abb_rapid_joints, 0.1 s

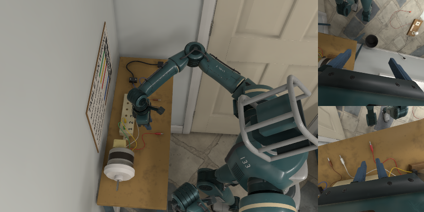R joints 103 37 -106 87 110 -92 47, 473 -195 76, -22 0 -98, 0 100 0, 28. L joints -18 128 46 117 132 -91 49, 336 247 261, 0 0 -100, 0 100 0, 110. Torso joints 325. Base. Camera 406 554 1405, 2 -54 -84, -100 -6 2
T_ROB_R: MoveAbsJ [103.0,37.2,-105.8,86.9,110.2,-91.5,47.0], vmax, fine, tool0;
T_ROB_R: g_MoveTo 27.8;
T_ROB_L: MoveAbsJ [-18.5,128.3,46.4,116.8,132.0,-91.1,49.1], vmax, fine, tool0;
T_ROB_L: g_MoveTo 110.0;
Set_torso [325.1];
Set_base [0.0,0.0,0.0];

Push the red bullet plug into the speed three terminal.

T_ROB_R: MoveAbsJ [100.6,34.1,-106.3,81.0,115.8,-96.9,44.6], vmax, fine, tool0;
Set_base [0.0,-0.2,0.0];
